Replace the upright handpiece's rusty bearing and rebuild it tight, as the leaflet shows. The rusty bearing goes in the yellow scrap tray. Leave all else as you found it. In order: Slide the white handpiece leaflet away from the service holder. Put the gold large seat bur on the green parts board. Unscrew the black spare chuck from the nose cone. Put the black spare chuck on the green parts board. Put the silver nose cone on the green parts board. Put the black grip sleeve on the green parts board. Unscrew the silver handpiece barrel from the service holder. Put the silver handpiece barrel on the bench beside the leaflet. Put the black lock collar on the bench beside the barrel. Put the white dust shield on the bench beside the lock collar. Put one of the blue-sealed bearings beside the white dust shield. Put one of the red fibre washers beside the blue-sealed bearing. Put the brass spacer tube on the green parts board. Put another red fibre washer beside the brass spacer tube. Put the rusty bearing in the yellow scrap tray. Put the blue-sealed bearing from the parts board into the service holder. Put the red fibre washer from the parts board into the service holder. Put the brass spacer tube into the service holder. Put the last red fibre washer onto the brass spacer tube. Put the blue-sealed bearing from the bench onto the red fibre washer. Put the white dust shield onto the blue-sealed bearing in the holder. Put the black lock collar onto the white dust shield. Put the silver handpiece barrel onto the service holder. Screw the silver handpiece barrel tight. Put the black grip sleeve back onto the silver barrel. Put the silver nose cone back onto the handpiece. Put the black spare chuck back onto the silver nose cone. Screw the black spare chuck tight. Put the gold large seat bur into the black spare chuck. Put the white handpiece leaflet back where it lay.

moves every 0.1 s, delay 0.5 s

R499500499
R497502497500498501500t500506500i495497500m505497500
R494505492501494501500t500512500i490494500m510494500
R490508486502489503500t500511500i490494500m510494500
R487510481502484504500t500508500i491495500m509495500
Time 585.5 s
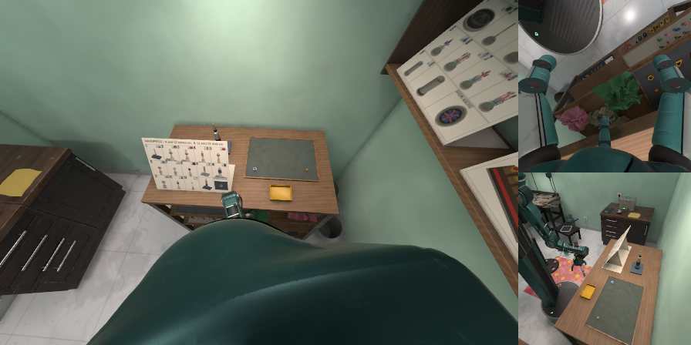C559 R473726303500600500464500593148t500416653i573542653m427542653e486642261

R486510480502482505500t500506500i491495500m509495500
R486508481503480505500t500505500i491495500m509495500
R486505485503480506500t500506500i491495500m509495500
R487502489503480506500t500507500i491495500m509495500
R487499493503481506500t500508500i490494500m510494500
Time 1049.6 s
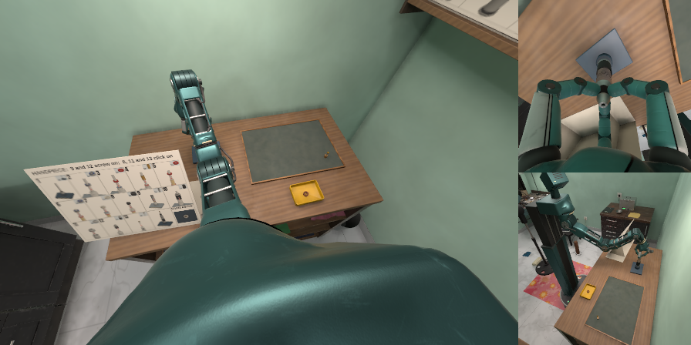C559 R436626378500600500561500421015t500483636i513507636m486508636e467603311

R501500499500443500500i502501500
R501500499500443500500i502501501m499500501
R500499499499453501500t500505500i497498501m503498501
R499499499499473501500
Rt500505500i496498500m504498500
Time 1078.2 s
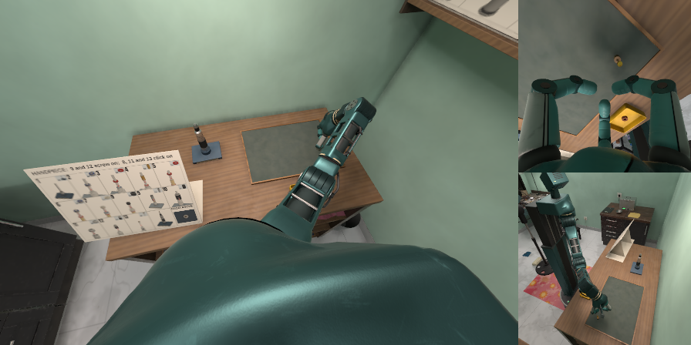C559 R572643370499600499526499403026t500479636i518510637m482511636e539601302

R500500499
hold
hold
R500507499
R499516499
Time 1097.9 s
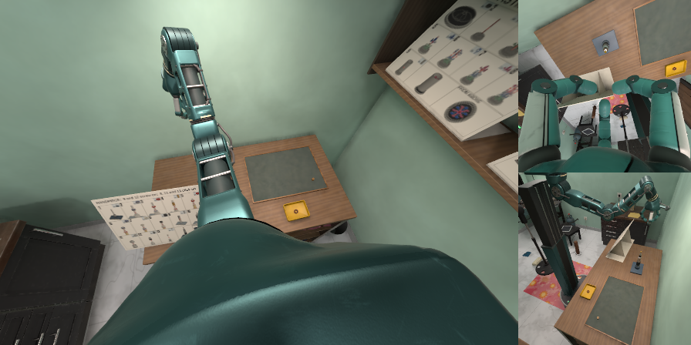C559 R436604378498600499579501438026t500479636i518511637m482511637e468588318

R500504508510485492500
R501504508511484492500
R501504508511484491500
R501504508510485491500
R500504508510485492500
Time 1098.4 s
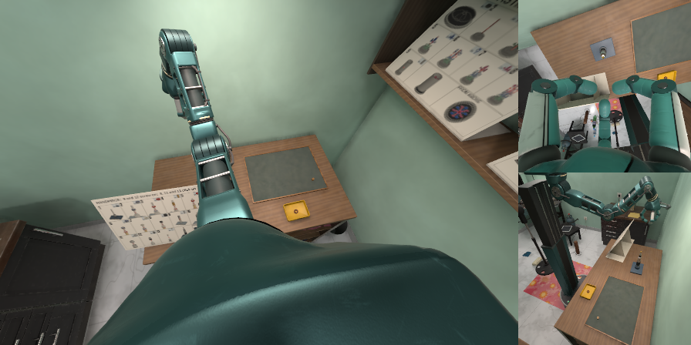C559 R436605380505600508586500449026t500479636i518511637m482511637e466589318

R499503507510485492500
R497501507510484492500
R494500507510484491500
R493499507510484492500
R492500506510485492500
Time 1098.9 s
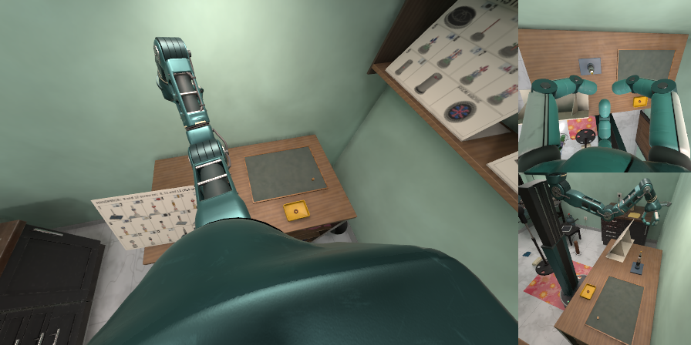C559 R436607386515595529596493474026t500479636i518511637m482511637e464592316

R493500506510485492500
R493500506510484492500
R493499507510484492500
R492499506510484492500
R491499504510485492500
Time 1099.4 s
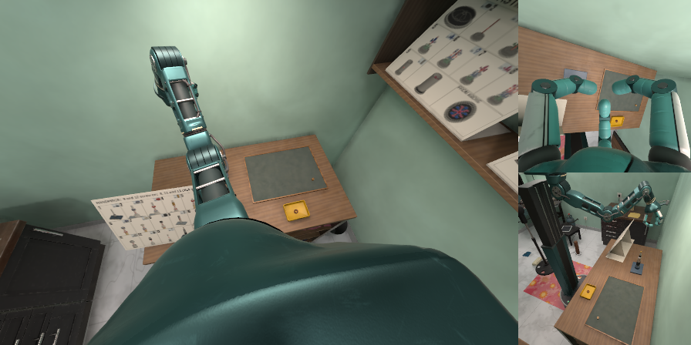C559 R434607391517585549598481500026t500479636i518511637m482511637e463595313

R489499503510485492500
R487498502509484492500
R486498501509484492500
R486498500509484492500
R486498500510484492500
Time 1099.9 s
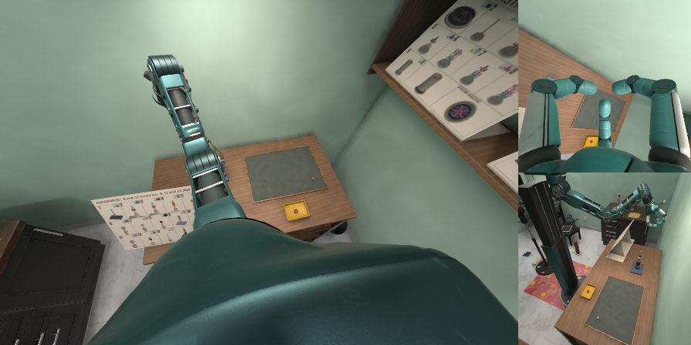C559 R429607396512573568591465522026t500479636i518511637m482511637e461598311

R486498500510484492500
R486498499510484492500
R485498499510484492500
R485498498510484492500
R484499496509484492500
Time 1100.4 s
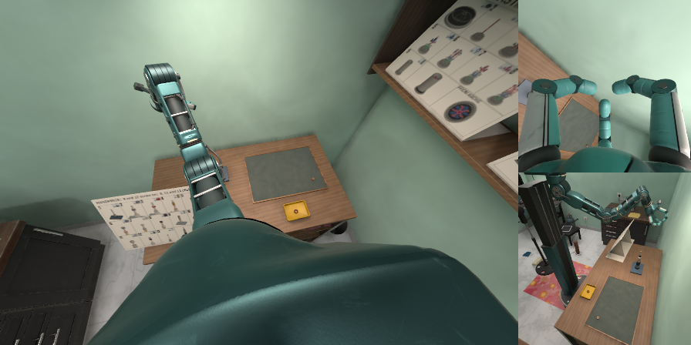C559 R422605397500559580576448538026t500479636i518511637m482511637e460601309

R484499494509484492500
R483500492509484492500
R483500491509484493500
R483501491509484493500
R483500491510484492500
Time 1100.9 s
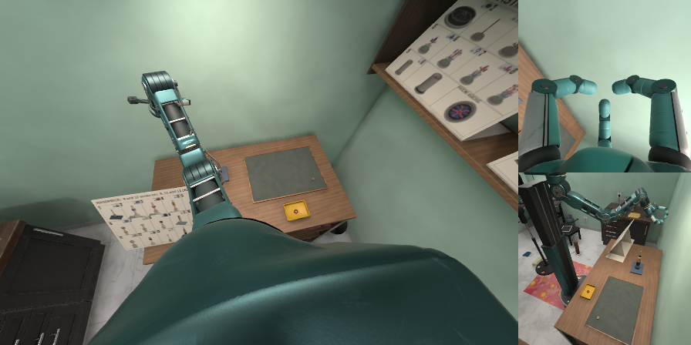C559 R414604398484546587555431546026t500479636i518511637m482511637e459603307

R483500491510484492500
R483501490509484492500
R484502489509484492500
R484503487509483492500
R485503485509483493500
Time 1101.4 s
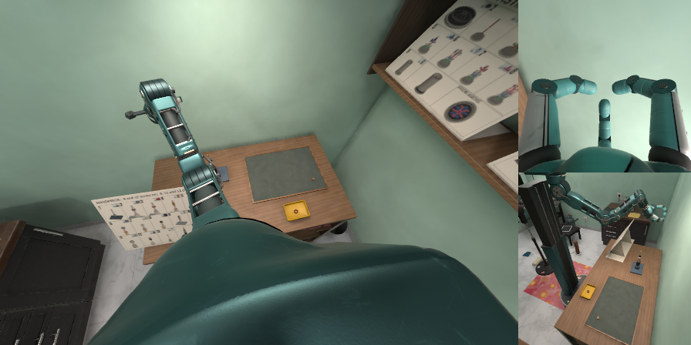C559 R404604394464535586531417547026t500479636i518511637m482511637e458606304

R485504484509484493500
R485505483509484492500
R485506483509484492500
R486505483510483492500
R486505483510483493500
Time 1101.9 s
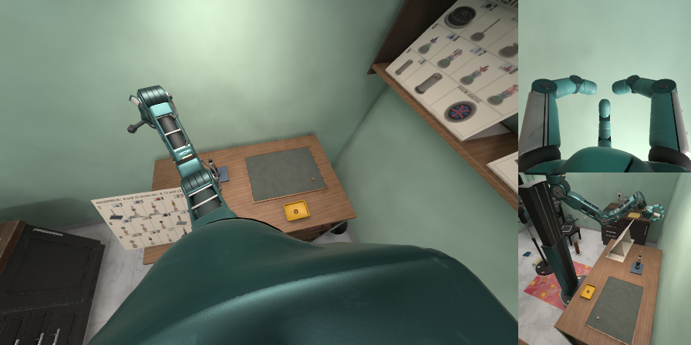C559 R395605389444528578506407537026t500479636i518511637m482511637e457608302

R486506483509484493500
R487507482509484492500
R489508481509484492500
R493506485507488494500
R497502492503494497500
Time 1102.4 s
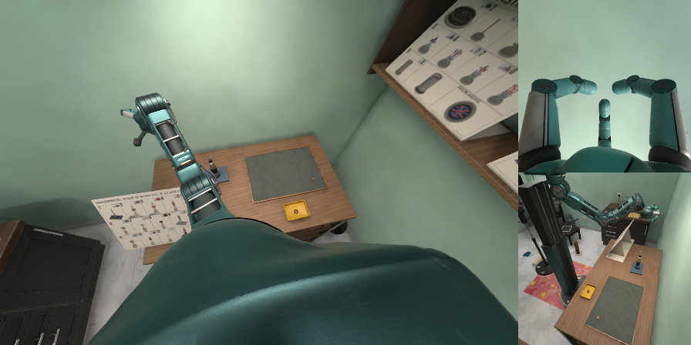C559 R386607381427525564484403520026t500479636i518511637m482511637e457611299

hold
hold
R501501498500499500500
R498504491503493497500
R495508484507488494500
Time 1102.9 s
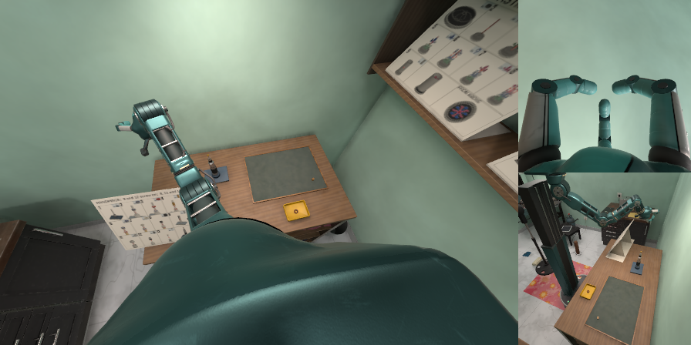C559 R380611373416527547470405500026t500479636i518511637m482511637e456612298

R493510479509484493500
R493511478509483493500
R493511478509483493500
R493511479509484492500
R494511479509484492500
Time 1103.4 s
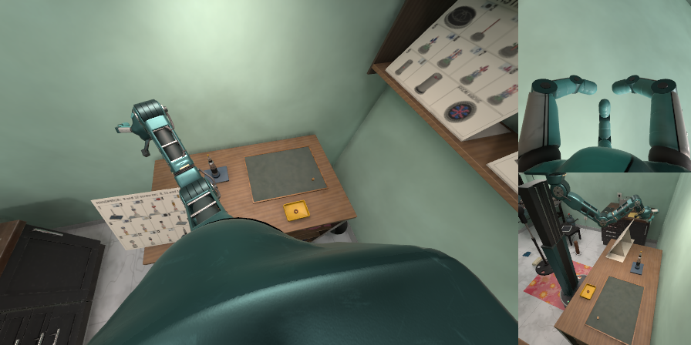C559 R380612370414528542467406496026t500479636i518511637m482511637e456612297

R496512479509483492500
R498513480509483493500
R500513480509483493500
R502513481508484492500
R502513481508484492500
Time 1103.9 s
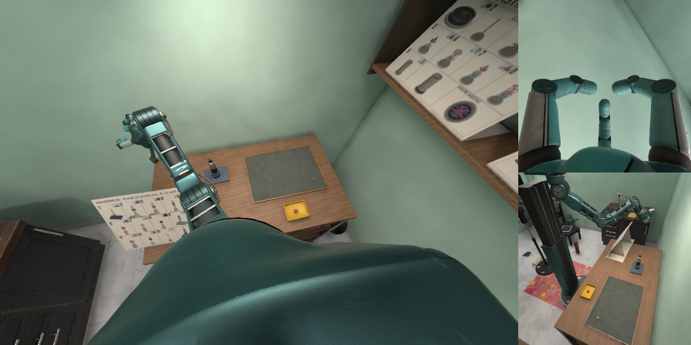C559 R375618359409535521460413470026t500479636i518511637m482511637e455615294

R503514481509483492500
R503515480509483493500
R503514481509483493500
R503514481508483492500
R504513482509484492500
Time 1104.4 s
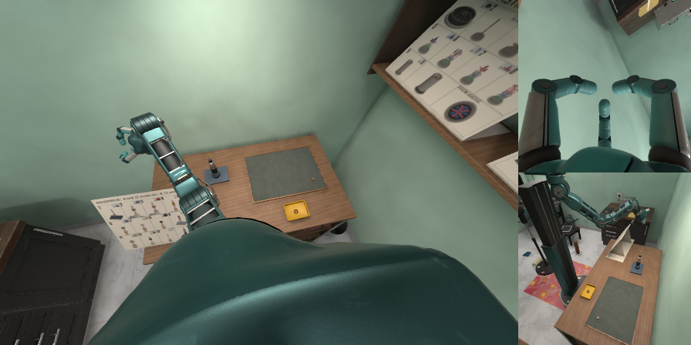C559 R375625349411546501461425446026t500479636i518511637m482511637e455616292

R505514483509484493500
R507513485508483493500
R508514487508483492500
R509513488508483493500
R510514487508483493500
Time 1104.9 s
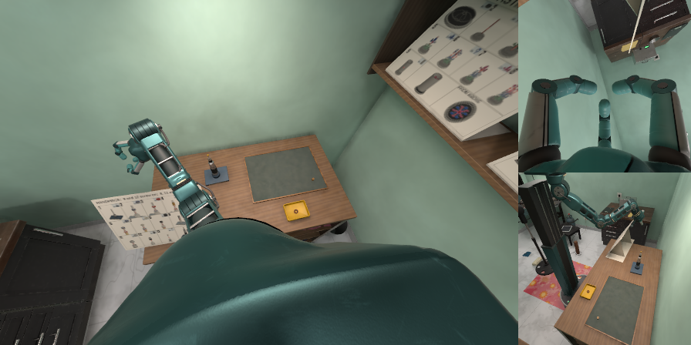C559 R376633339421559483472440425026t500479636i518511637m482511637e455618290

R510513487509483493500
R510513488509483493500
R509513488508484493500
R509512489507486493500
R507509491506489495500
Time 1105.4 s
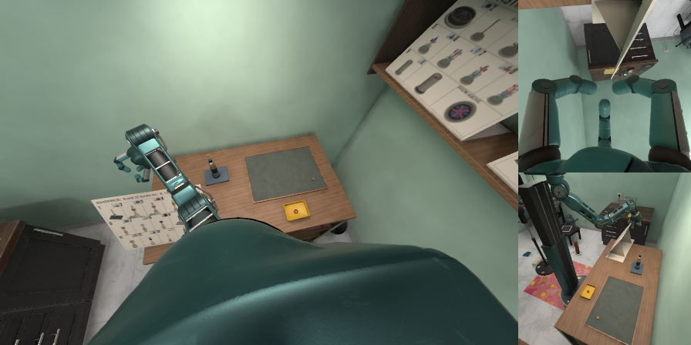C559 R381640333436572471490455411026t500479636i518511637m482511637e455620288

R505506494504492497500
R502503496502496498500
R501501498
hold
hold
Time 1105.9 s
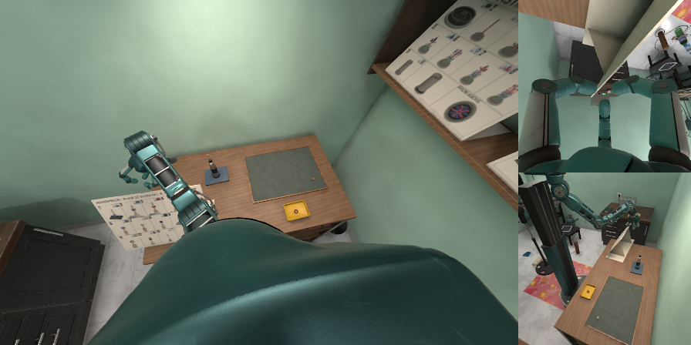C559 R386647327455583467511468406026t500479636i518511637m482511637e454622285

Rt500498502i502501502m498501502
Rt500485512i513508511m487508511
Rt500465517i533519517m467519517
Rt500449513i546527513m454527513
Rt500456504i540523504m460523504
Rt500473498
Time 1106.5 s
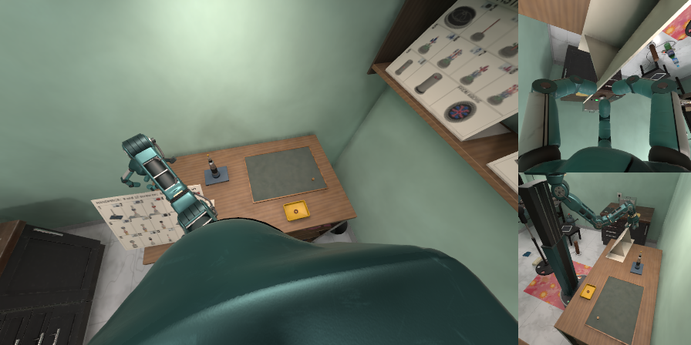C559 R386648326459585467515470406026t500478636i518511637m482511637e454622284

hold
hold
hold
hold
R501507494t500510500i496498499m504498499
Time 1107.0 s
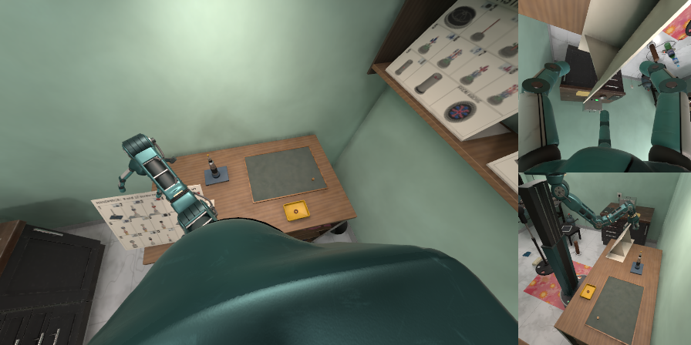C559 R386648326459585467515470406140t500422654i568539654m432539654e454622284

R502514489t500513501i491495500m509495500
R502517487t500511500i491495500m510494500
R501515489t500507500i491495500m510494500
R501513491t500505500i491495500m510494500
R502512493t500504500i491495500m510494500
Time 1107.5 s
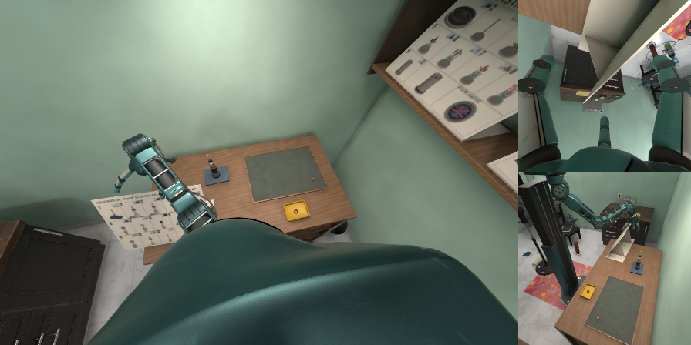C559 R386648326459585467515470406148t500416652i572542653m428542653e454622284

R502511494t500505500i491495500m510494500
R502509494t500506500i491495500m510494500
R501506495t500508500i491495500m510494500
Rt500508500i491495500m510494500
Rt500508500i490494500m510494500
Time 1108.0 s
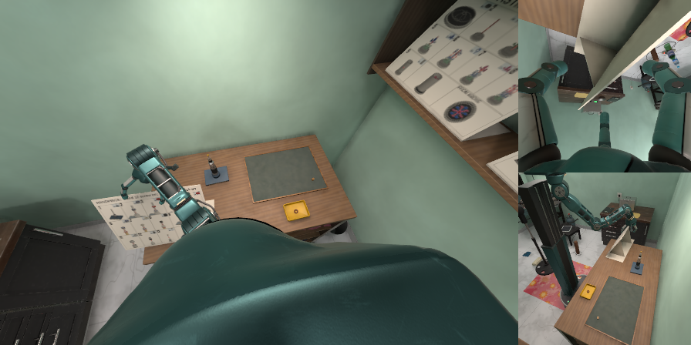C559 R387656321459585467515470406116t500432653i557533653m444532653e457627279

Rt500501500i496498500m504497500
Rt500501500i496497500m505497500
Rt500504500i495497500m505497500
hold
Rt500504500i495497500m505497500
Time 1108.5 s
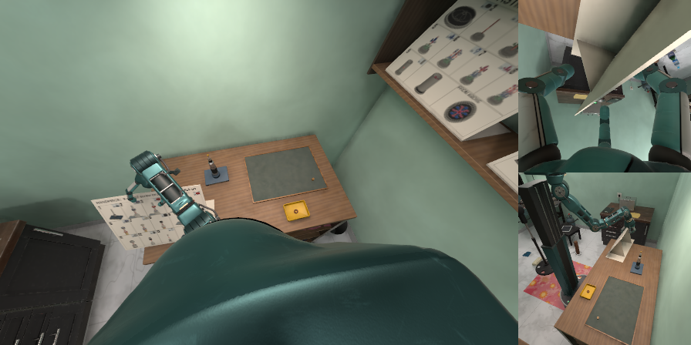C559 R387659319459585467515470406087t500443653i544525653m459524653e458628278

Rt500505500i495497500m505497500
Rt500505500i495497500m505497500
Rt500505500i494497500m505497500
Rt500505500i494497500m505497500
Rt500506500i494497500m505497500
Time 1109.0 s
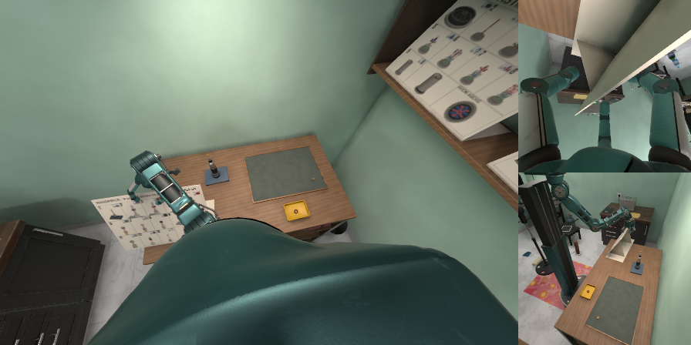C559 R387659319459585467515470406070t500449653i536521653m467519653e458628278

Rt500506500i494497500m505497500
Rt500506500i494497500m505497500
Rt500506500i494497500m505497500
Rt500506499i494497499m505497499
Rt500506499i494497499m505497499
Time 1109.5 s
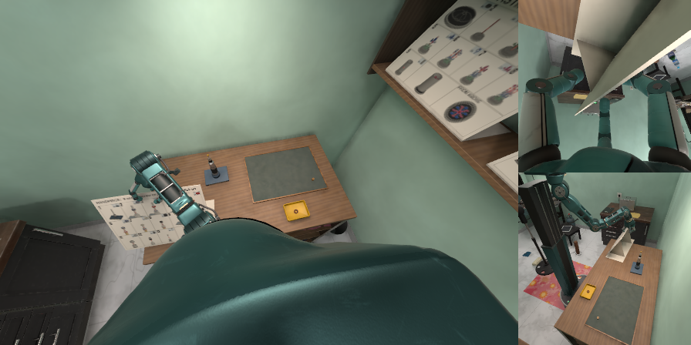C559 R387659319459585467515470406052t500457653i527516653m475514653e458628278

Rt500506500i495497500m505497500
Ri496497500
Rt500505500i495497500m504498500
Rt500505500i495497500m505497500
Rt500505500i494497499
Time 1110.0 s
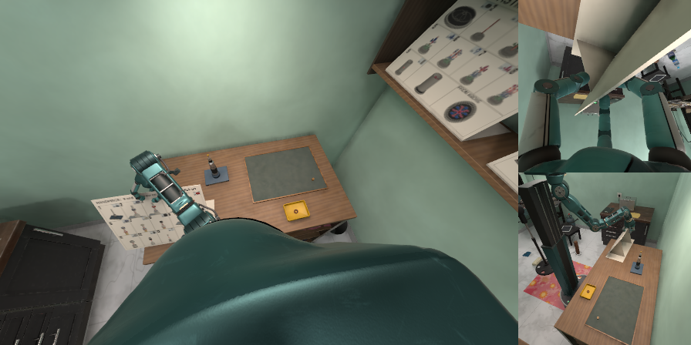C559 R387659319459585467515470406034t500467652i519511653m482510652e458628278

Rt500505500i494496499m505497500
Rt500505500i494496499m505497500
Rt500505500i494497500m505497500
Rt500505500i494497499m505497499
Rt500505500i494497499m501500499
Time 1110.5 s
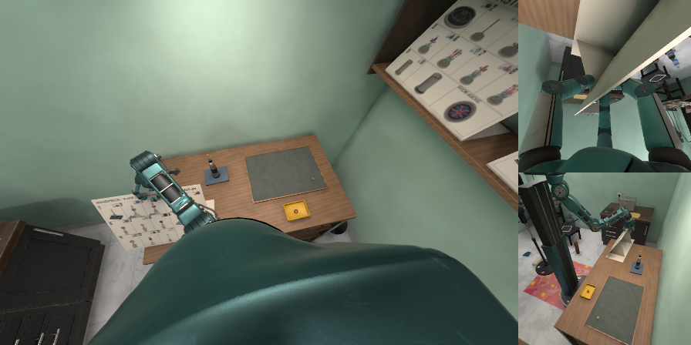C559 R387659319459585467515470406019t500475653i513508653m489507653e458628278

Rt500505500
Rt500505500
Rt500505500
Rt500506497i491495494m508496496
Rt500517490i476486482m522487484
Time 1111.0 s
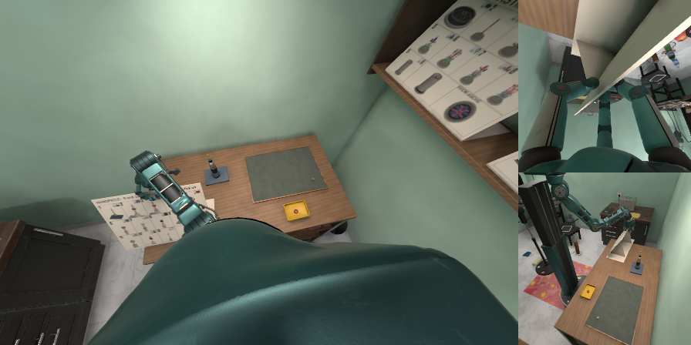C559 R387659319459585467515470406006t500483653i508504654m493504653e458628278

Rt500526482i465480468m532481471
Rt500529479i462478462m534481466
Rm533481467
hold
R501499499501500501500
R502496495
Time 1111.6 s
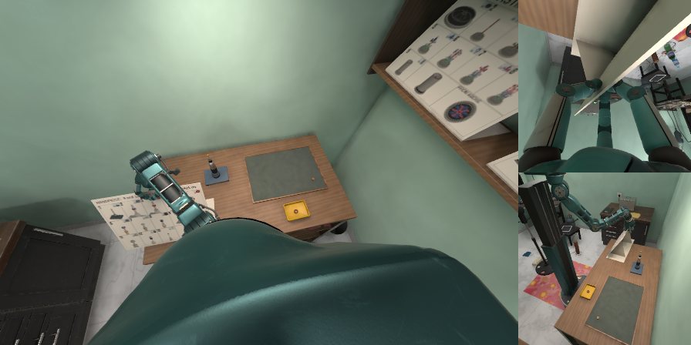C559 R387659319459585467515470406000t500488652i506504653m495503651e458628278

R503492486
R504487478t500528480
R504484472
R505483470
R506483469t500527482
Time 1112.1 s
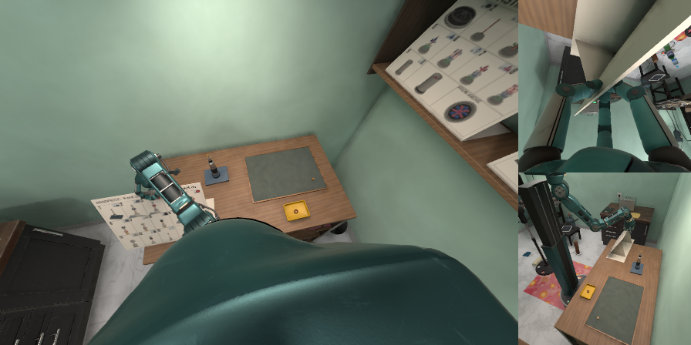C559 R387659319459584466515469406000t500488652i506503653m496502651e458628277

R511484474
R517487482
R527492492499499500500
R536496502499498500500
R541498509
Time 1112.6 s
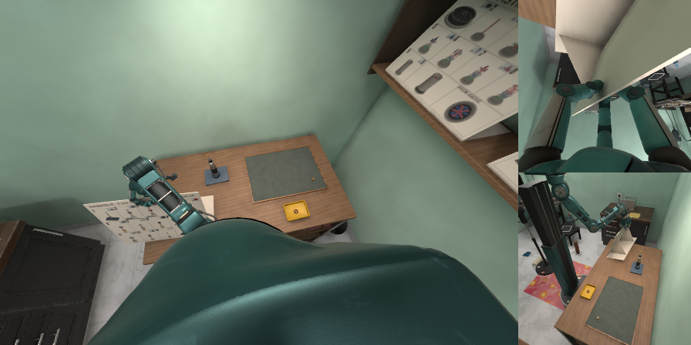C559 R389652307458585467515471406000t500490651i505503653m496503651e460632271

R544499512500498500500
R544499512
R543500511500498499500
R536502508
R526505506
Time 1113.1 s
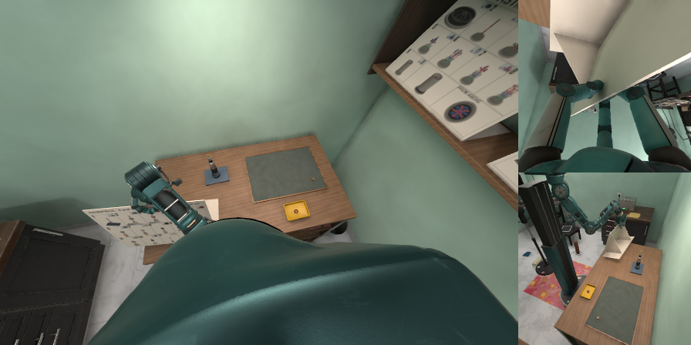C559 R402648303458584466516470406000t500490651i505503653m496503651e467635269

R515507503500499500500
R506509501
R501509505
R498507512
R496505518
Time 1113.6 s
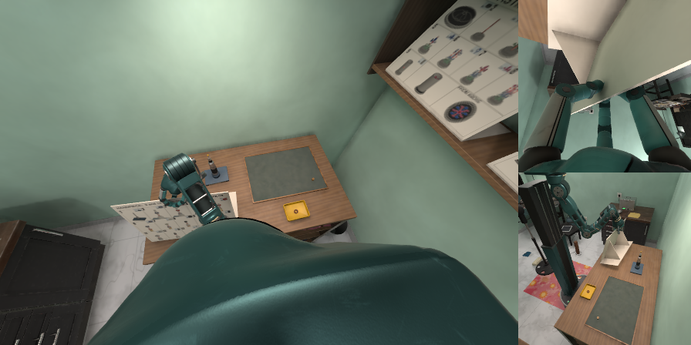C559 R422648308460585465518470406000t500490651i505503653m496503651e476638269

R496505520
R497506521
R497507520
R496507519
R496508517
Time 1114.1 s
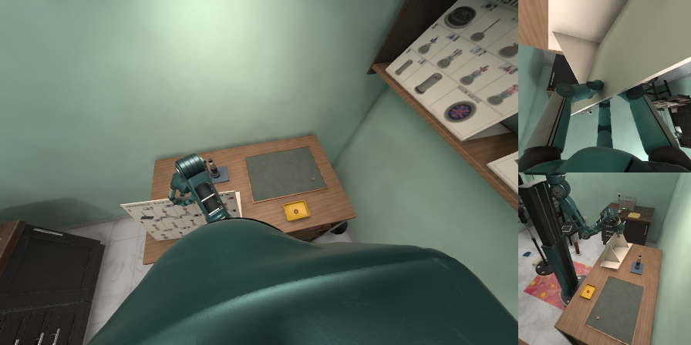C559 R424653312460584465519470407000t500490651i505503653m496503651e477638271

R497508516
R497507513t500527481
R498506509
hold
hold
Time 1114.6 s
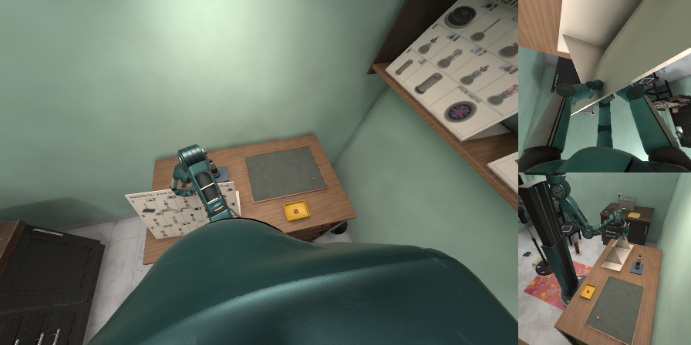C559 R421656323460584464519469407000t500489651i505503653m496502651e475635277

hold
Rt500522486i470483474m526485477
Rt500508496i489493493m510494494
Rt500499500i501500500m499500500
Rt500499500
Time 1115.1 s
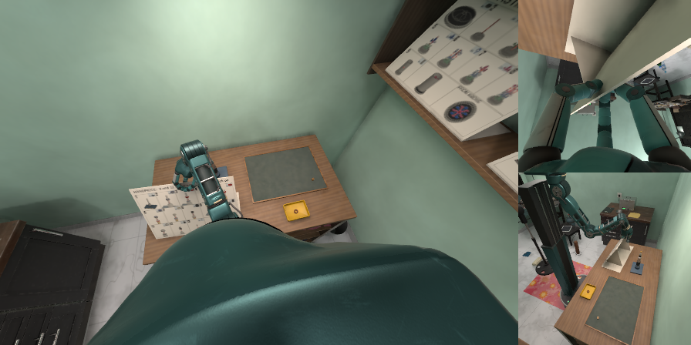C559 R421659328460584464519469407000t500488651i506503653m496502651e475633279

Rt500499499i501501499m499500499
Rt500498499i501501499m499501499
Rt500495500i505503499m494503500
Rt500488501i512507500m488507501
Rt500481500i516509500m484510501
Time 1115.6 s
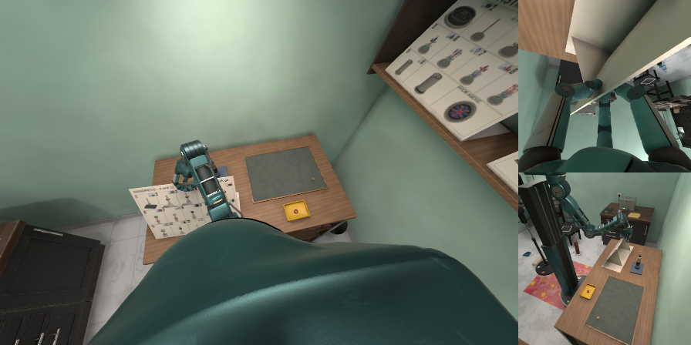C559 R421659328460584464519470407003t500486652i507504654m494503652e475634279

Rt500482499i514508500m485509501
Rt500493500
Rt500502501
Rt500506501
hold
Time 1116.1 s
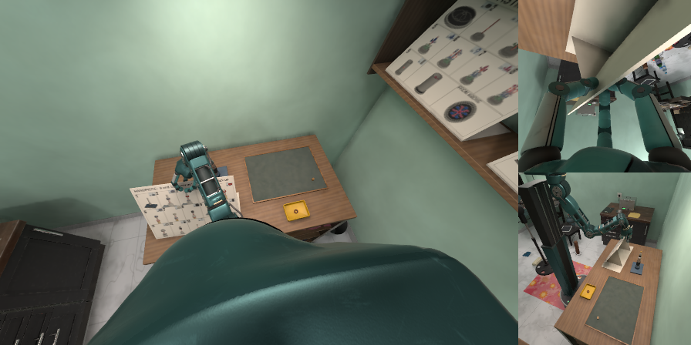C559 R421659328460585465519470406022t500476652i515509653m486508651e475634279

R500499500
R499492504
R498483508t500498500i502501500m497502500
R497474514t500492500i507504500m493504500
R497469517t500487500i512507500m488507500
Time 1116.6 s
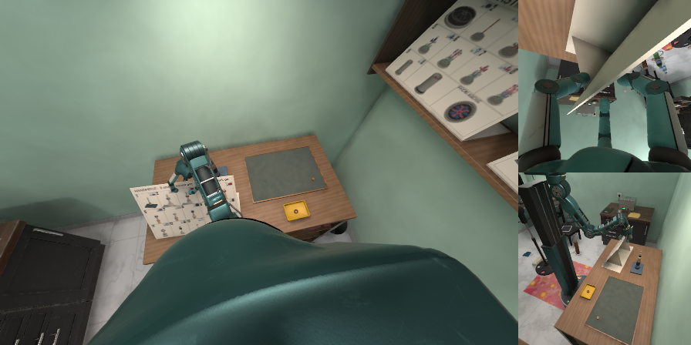C559 R421659328460585465519470406046t500468653i527515653m474515652e475634279

R497466519t500484500i515508500m486508500
R497466518t500483500i516509500m484509500
R497472513t500486500i513508500m487508500
R498481508
R499490504
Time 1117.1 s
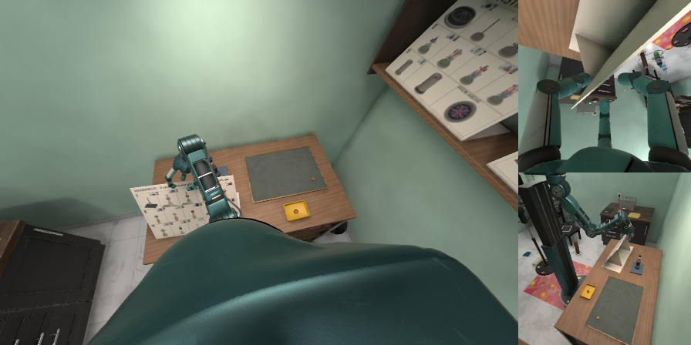C559 R419651333460585465519470406055t500464653i531518653m469518652e472629286

hold
hold
hold
hold
hold
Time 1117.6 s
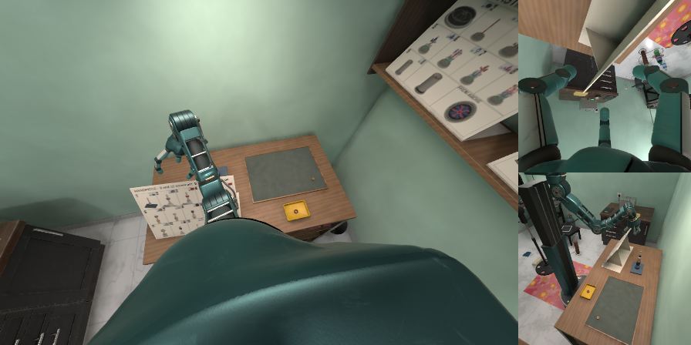C559 R418638340460585465519470406098t500443653i550529653m450529652e468621295

R500501498
hold
hold
hold
hold
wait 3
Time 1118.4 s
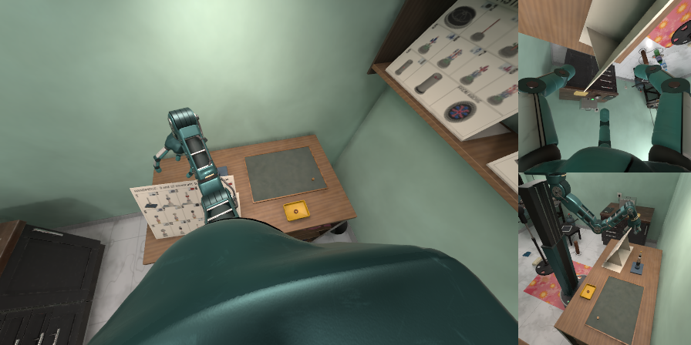C559 R418638340460585465519470406100t500442653i550529653m450529652e468621295

hold
hold
hold
hold
hold
